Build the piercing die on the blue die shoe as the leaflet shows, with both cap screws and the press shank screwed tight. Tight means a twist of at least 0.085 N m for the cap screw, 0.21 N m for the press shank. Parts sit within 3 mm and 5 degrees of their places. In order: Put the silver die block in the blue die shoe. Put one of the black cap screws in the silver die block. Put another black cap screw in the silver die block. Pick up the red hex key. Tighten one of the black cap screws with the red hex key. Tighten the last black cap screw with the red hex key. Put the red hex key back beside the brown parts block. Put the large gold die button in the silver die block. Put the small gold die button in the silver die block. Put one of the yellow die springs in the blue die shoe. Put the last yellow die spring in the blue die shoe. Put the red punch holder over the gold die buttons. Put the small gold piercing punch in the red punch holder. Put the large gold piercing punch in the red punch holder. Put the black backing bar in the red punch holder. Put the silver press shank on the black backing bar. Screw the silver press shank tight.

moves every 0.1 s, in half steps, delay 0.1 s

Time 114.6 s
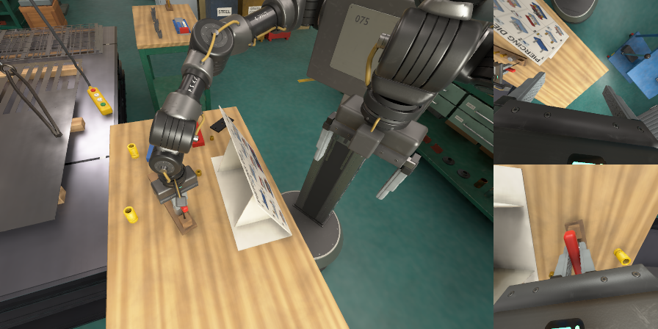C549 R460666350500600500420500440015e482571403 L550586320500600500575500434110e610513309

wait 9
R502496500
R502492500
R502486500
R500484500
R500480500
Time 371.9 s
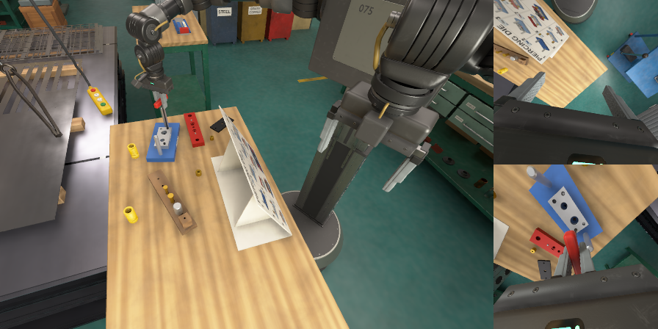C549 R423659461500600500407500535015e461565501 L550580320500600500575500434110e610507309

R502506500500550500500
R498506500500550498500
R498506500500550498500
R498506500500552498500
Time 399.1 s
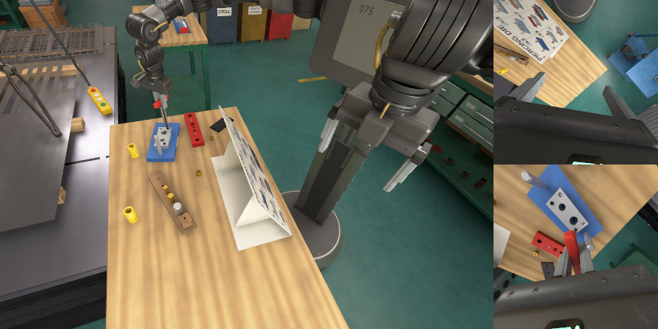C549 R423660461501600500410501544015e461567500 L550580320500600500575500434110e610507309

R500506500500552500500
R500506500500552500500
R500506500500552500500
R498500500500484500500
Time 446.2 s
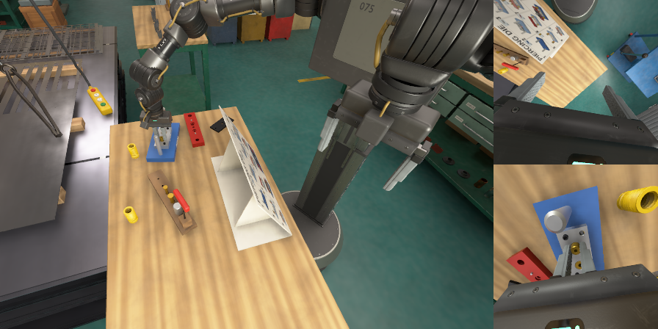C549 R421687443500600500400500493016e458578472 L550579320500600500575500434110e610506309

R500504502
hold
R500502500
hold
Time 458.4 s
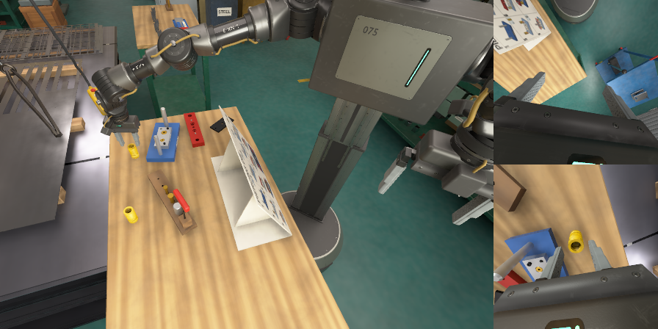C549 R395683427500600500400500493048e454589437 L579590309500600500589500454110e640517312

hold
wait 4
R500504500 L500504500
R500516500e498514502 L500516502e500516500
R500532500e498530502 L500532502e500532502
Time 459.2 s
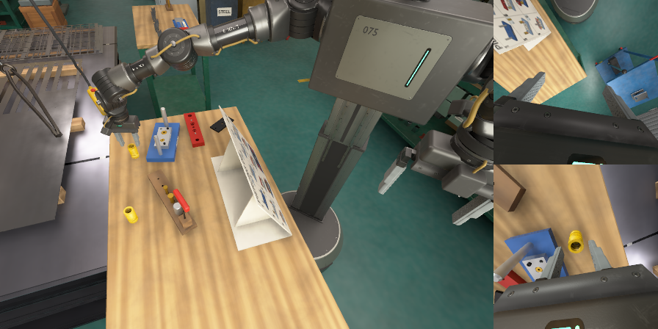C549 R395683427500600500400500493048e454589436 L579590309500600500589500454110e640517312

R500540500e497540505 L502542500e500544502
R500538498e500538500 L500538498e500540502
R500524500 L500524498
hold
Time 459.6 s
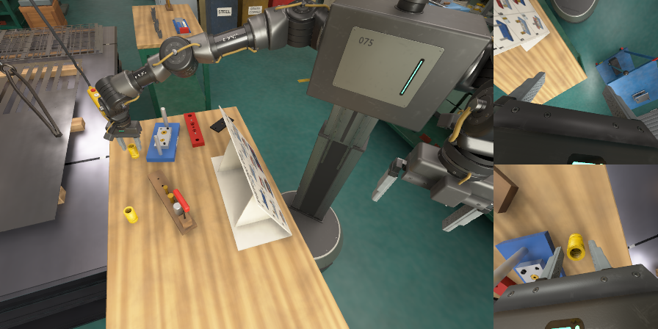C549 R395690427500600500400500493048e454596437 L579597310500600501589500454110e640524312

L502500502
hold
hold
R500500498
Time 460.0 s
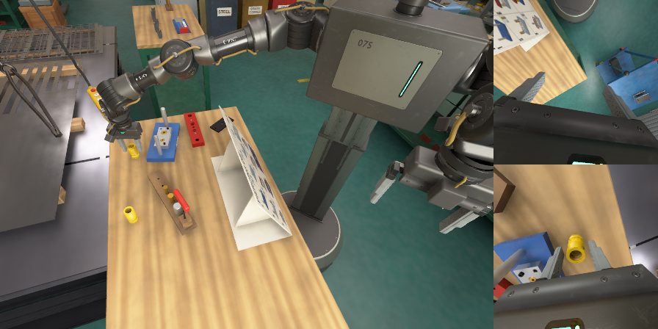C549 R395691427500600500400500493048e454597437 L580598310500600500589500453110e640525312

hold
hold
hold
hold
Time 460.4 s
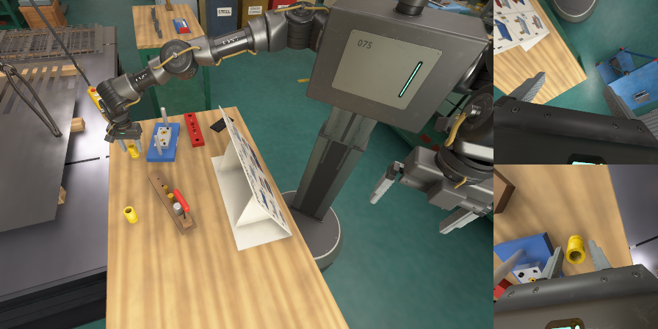C549 R395691427500600500400500493048e454597437 L579598310500600501589500454110e640525312

hold
R500500502500500500494
hold
hold
R502500500500500500505
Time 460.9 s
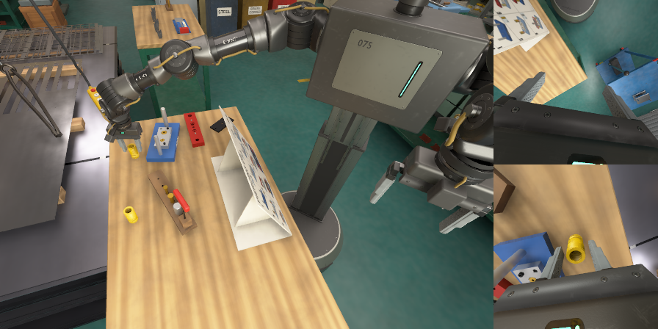C549 R395691427500600500400500493047e454597437 L579598310500600500589500454110e640525312

R502500500500500500494
hold
hold
R500498502500500500494
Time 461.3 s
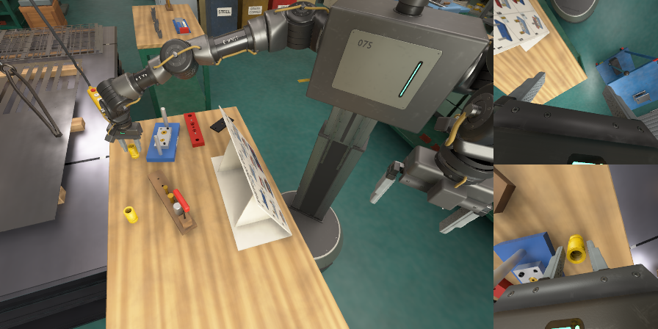C549 R395691427500600500400500493036e454597437 L580598310500600500589500454110e640525312

hold
R500498500500500500494
hold
R500500500
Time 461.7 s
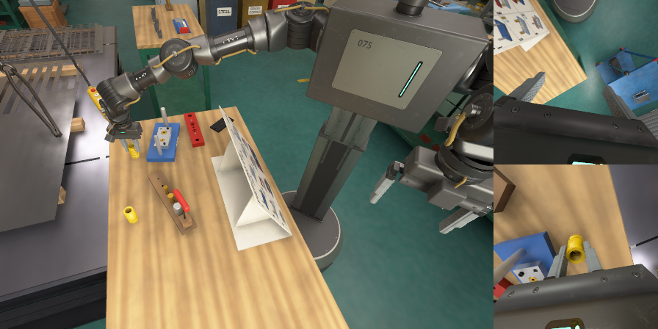C549 R395691428500600500400500493030e454597437 L579598310500600500589500454110e640525312

hold
hold
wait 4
R500496500
R500494500
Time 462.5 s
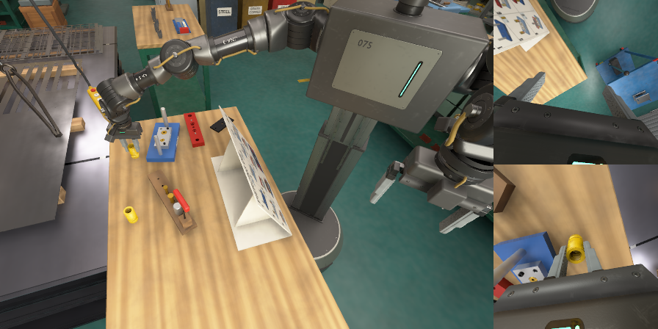C549 R395691427500600500400500493030e454597437 L579598310500600500589500454110e640525312

hold
R502498500
hold
hold
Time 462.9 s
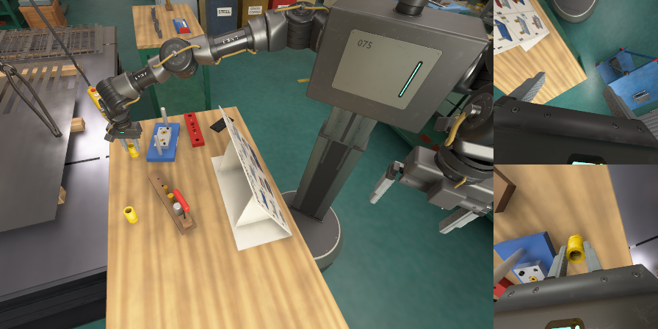C549 R395690427500600500400500493030e454596437 L579598310500600500589500453110e640525312

R500496500
R500494500
R500492500
R500490500
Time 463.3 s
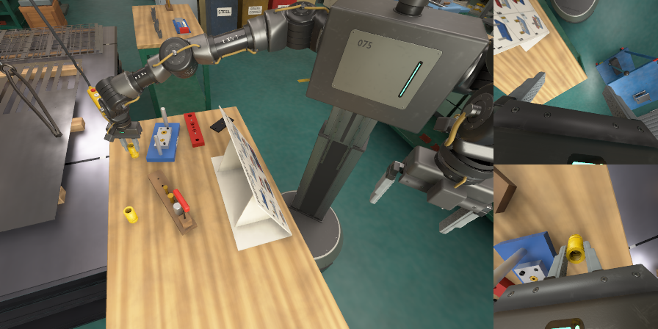C549 R395690427500600500400500493030e454596437 L579598310500600500589500453110e640525312

R502486500
R502482500
R502480500
R502478502
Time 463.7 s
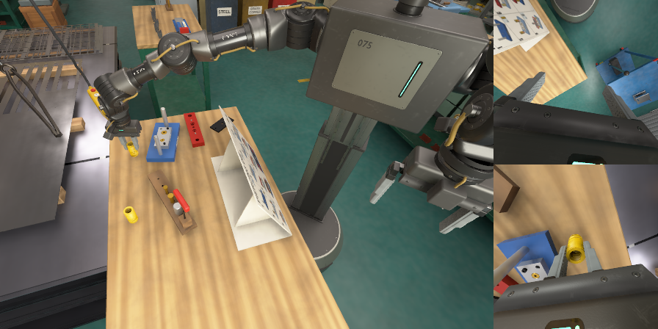C549 R395687427500600500400500493030e453593439 L579598310500600500589500454110e640525312

R500476502
R500474502
R502482500
hold
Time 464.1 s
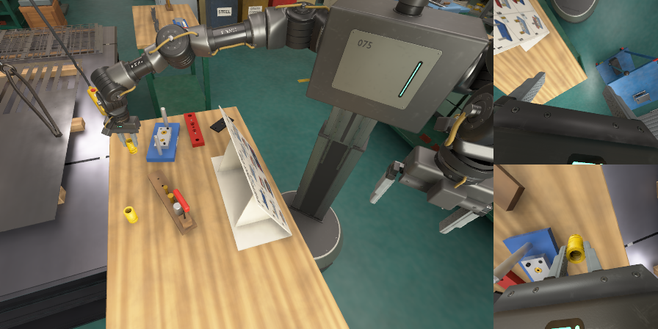C549 R395683428500600500400500493030e452589442 L579598310500600500589500454110e640525312

hold
hold
hold
R500498500
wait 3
R500496500 L500496500
R500482500e500486502 L500484500e500486502
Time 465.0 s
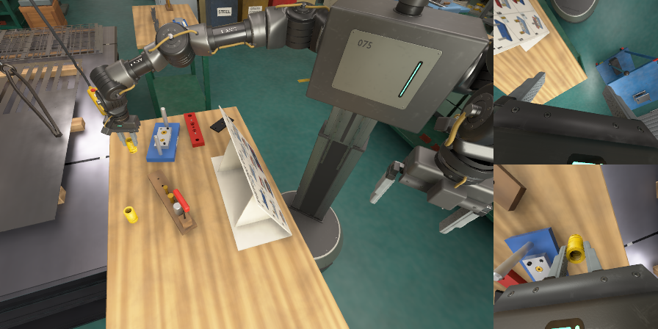C549 R395683427500600500400500493030e451588442 L579598310500600500589500453110e640525312

R500464500e498468502 L502466500e500468502
R502448500e499450504 L502450502e500454502
R502442502e499446504 L502444502e500448502
R502444502e499446504 L502446502e500448502
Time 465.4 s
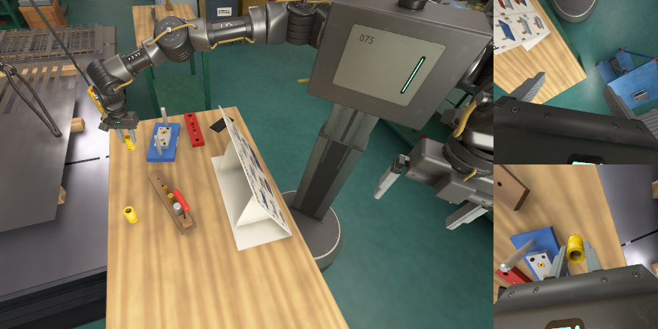C549 R395677427500600500400500493030e451583443 L579593309500600500589500454110e640520312

R502454500e500454498 L500454500e500452500
R502470498e503466493 L500470500e499464496
R500486498
hold
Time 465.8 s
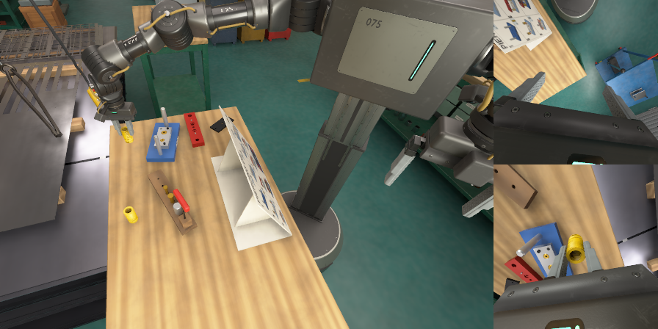C549 R395668427500600500400500493030e451574443 L579584310500600500589500453110e640510312

hold
hold
hold
R509490503
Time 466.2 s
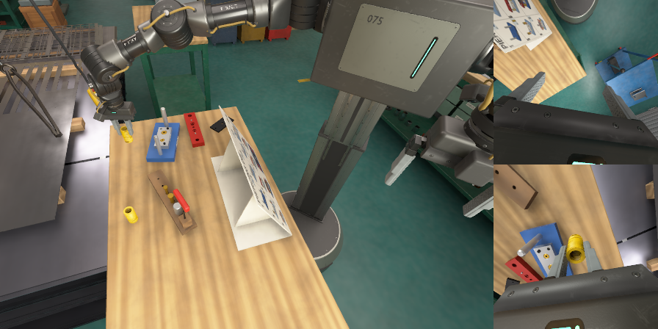C549 R395668427500600500400500493030e451574442 L579584310500600501589500453110e640510312

R518480501
R530468499
R538462498
R542458499
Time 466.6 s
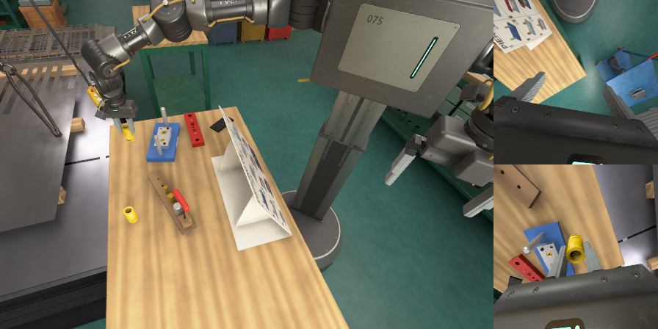C549 R398665427500600500400500493030e450570449 L579584309500600501589500454110e640510312

R546462498
R549474500
R553486499
R557496501
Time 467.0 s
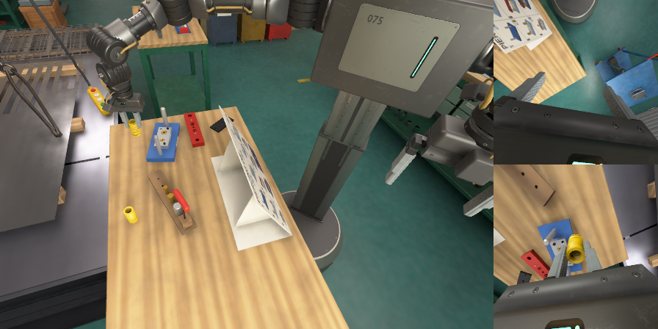C549 R406658427499600500400499493030e450564462 L579583310500600500589500454110e640510312

R559498498
R559498498
R555498499
R540500499
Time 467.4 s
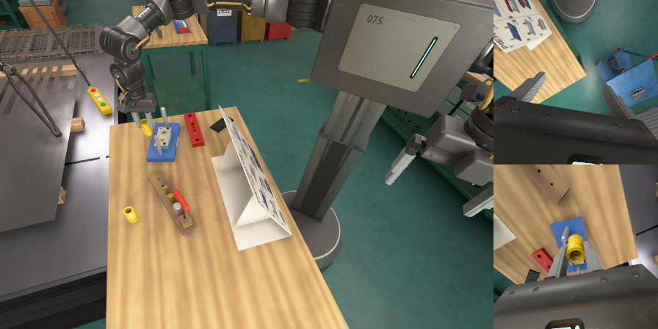C549 R417658427500600500400500493030e451562470 L579583310500600501589500454110e640510312

R522504500
R508504501
hold
hold
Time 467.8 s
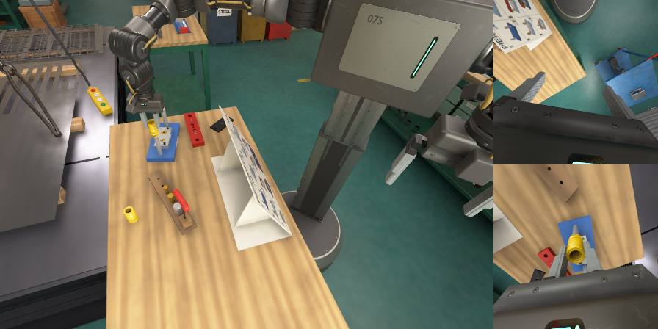C549 R422658427500600500400500493030e452562473 L580583310500600500589500453110e640510312

hold
R502498500
hold
hold
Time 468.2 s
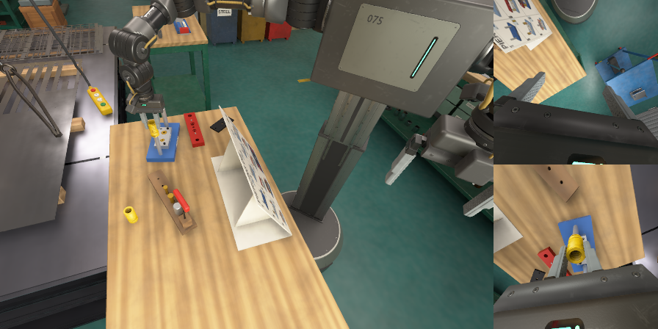C549 R422658427500600500400500493030e452562473 L579583310500600500589500453110e640510312

hold
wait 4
R500500500
R502502498
R502506498
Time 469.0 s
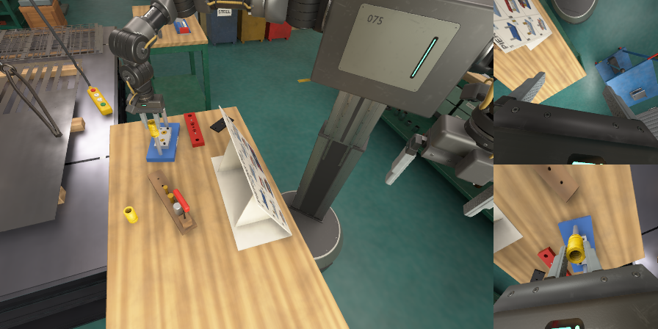C549 R422658427500600500400500493030e452562473 L579583310500600500589500454110e640510312

R502506498
R500506500
R500504500
R500506500
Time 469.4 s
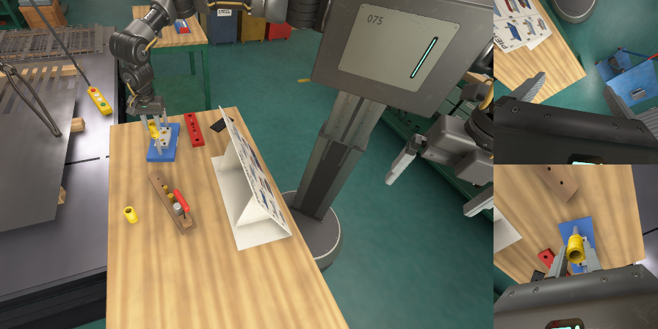C549 R422660427500600500400500493030e452563472 L579583310500600500589500454110e640510312

R502506500
R502506500
R502504502
R500504502
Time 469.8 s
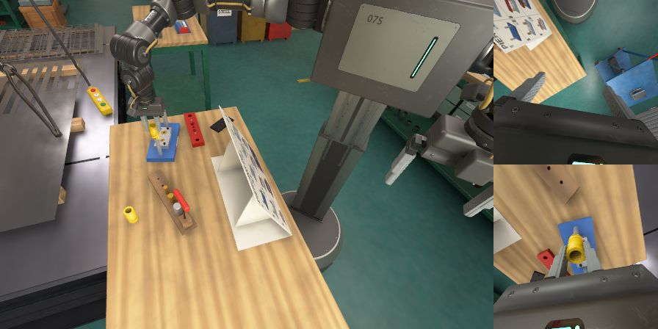C549 R422661427500600500400500493030e452563472 L579583310500600500589500454110e640510312

R502506502
R502506500
R502504498
R500504498
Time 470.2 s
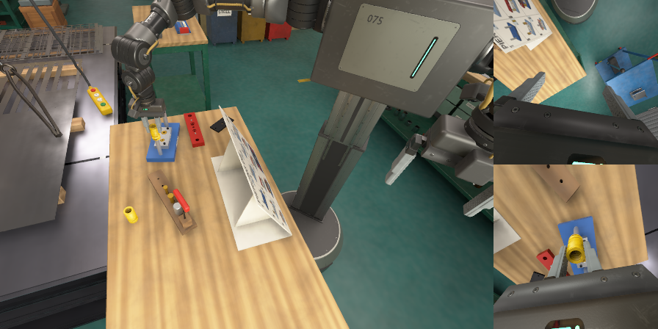C549 R423662427500600500400500493030e452564472 L579583310500600500589500454110e640510312

R502508500
R502510502
R502510500
R500510500
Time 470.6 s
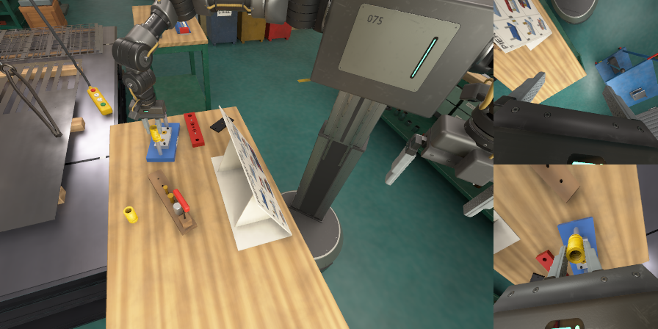C549 R423664427500600500400500493030e451564471 L579583310500600500589500454110e640510312

R500512500
R500512500
R500512500
R500510500
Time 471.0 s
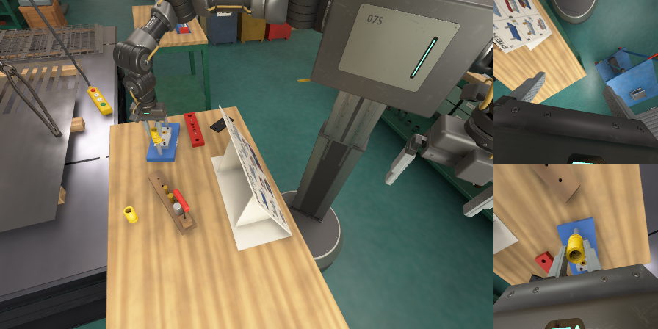C549 R423667427500600500400500493030e451565470 L579583310500600500589500453110e640510312

R500510500
R502510500
R502512500
R502512500
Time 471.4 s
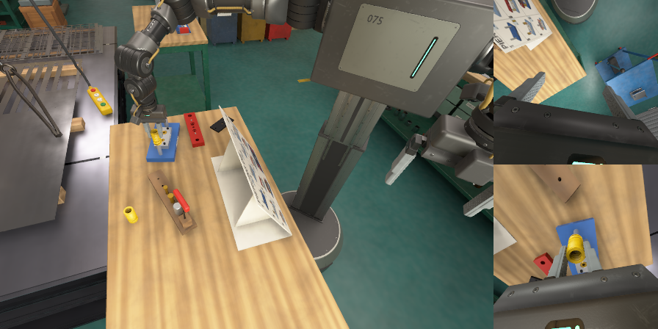C549 R423669427500600500400500493030e451566469 L579583310500600500589500454110e640510312

R500512500
R500510500
R500510500
R500510500
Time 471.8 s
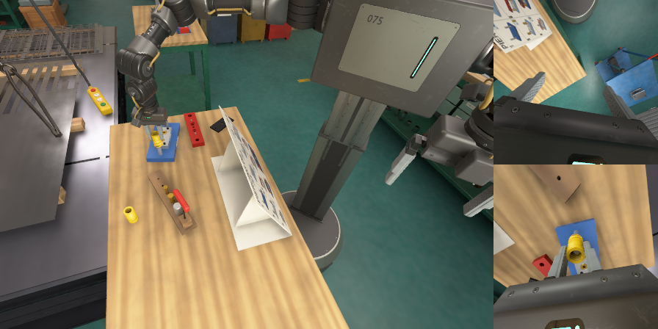C549 R423671427500600500400500493030e451567468 L579583310500600500589500454110e640510312

R500512500
R500510500
R500510500
R500510500
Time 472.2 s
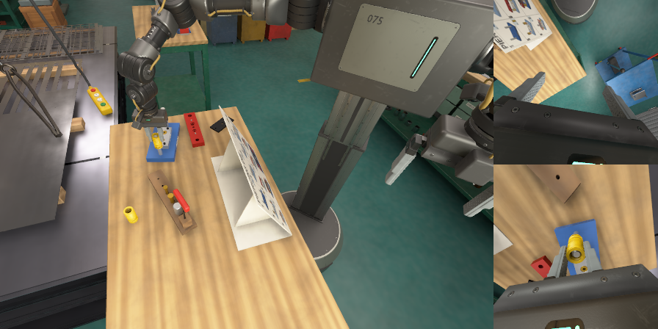C549 R423674427500600500400500493030e451568467 L579583310500600500589500454110e640510312

R500510500
R500510500
R500512500
R500512500
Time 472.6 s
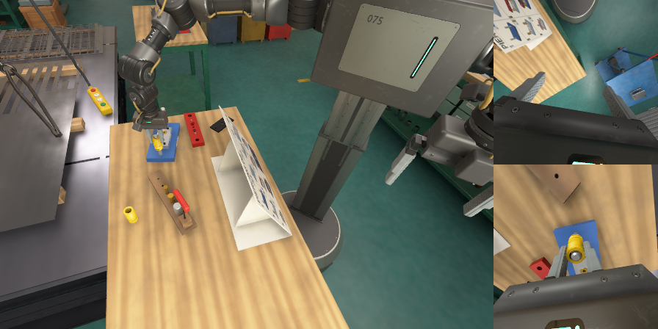C549 R422676427500600500400500493030e451569466 L579583310500600500589500454110e640510312

R500510500
R502510500
R502510500
R502510500
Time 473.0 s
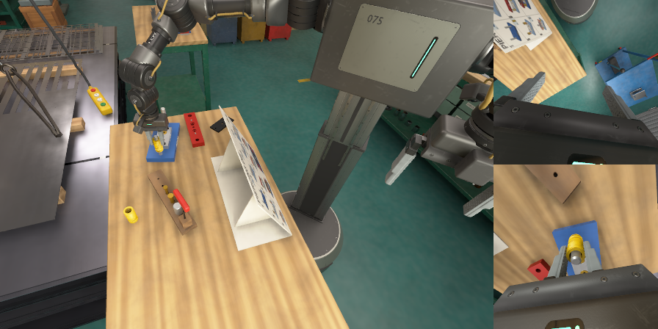C549 R422679427500600500400500493030e451570465 L579583310500600500589500454110e640510312

R500510500
R500512502
R500512500
R500512500
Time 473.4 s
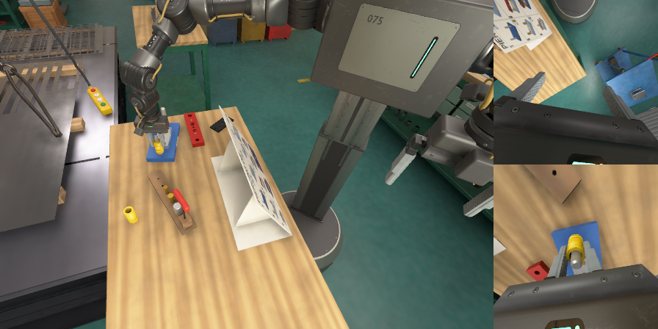C549 R422681427500600500400500493030e451572464 L579583310500600500589500454110e640510312

R502510500
R502510500
R500510500
R500508500
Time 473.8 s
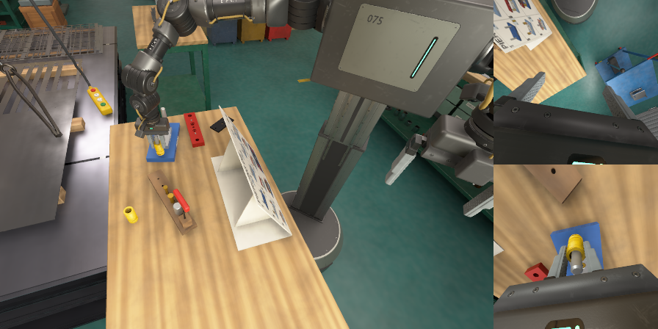C549 R423683426500600500400500493030e451573464 L579583310500600500589500454110e640510312

R500504500
R502502500
R502502500
R502504500
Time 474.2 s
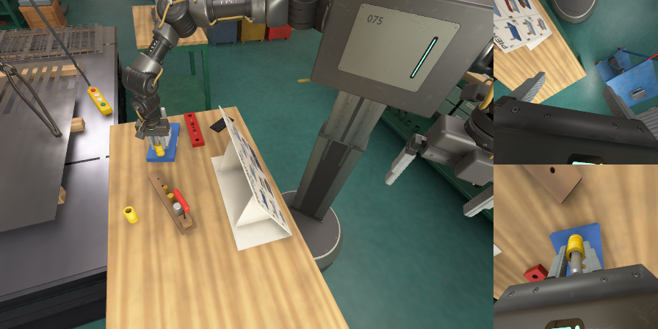C549 R422684427500600500400500493030e451574463 L579583310500600500589500454110e640510312

R500504500
R500504500
R500506500
R500500500
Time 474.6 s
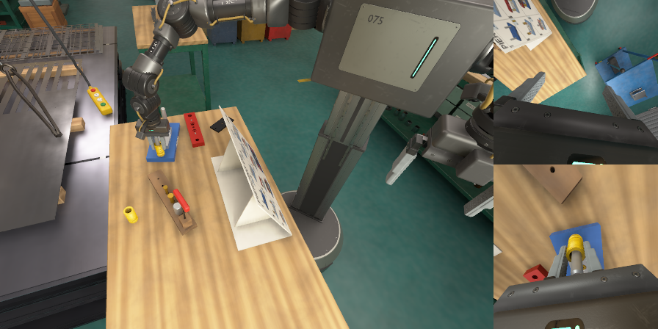C549 R423685426500600500400500493030e451574462 L580583310500600500589500454110e640510312

hold
hold
hold
hold
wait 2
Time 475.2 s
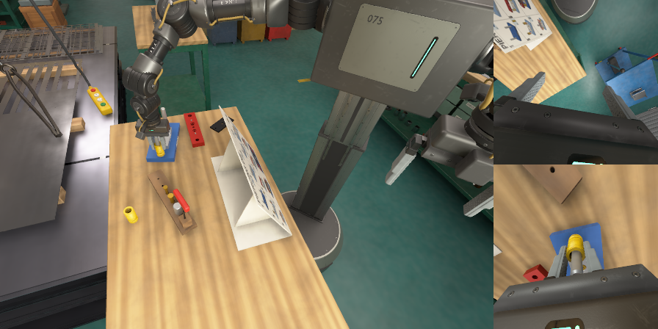C549 R423685426500600500400500493030e451574463 L579583310500600500589500454110e640510312

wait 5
R502500500500498500518
hold
hold
R500500500
hold
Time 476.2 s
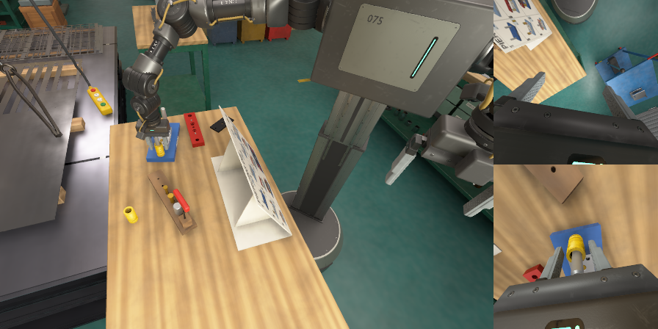C549 R423685426500600500400500492048e451574463 L579583310500600500589500454110e640510312

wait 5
R500496500
R500488500
R500476500
R500464502
R500456502
